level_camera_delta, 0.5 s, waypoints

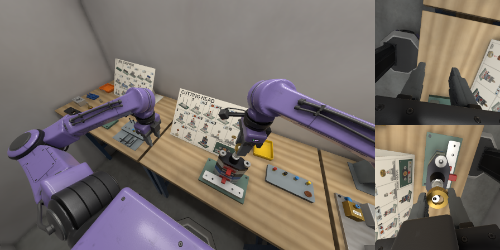R 188 376 241, 0 100 0, -16 0 -99, 36. L -152 451 333, 0 100 0, 49 0 87, 42. Base. Camera 652, 0 73 68, 100 0 0

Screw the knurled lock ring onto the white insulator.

R500519501499474500489 L500500500 B500500500
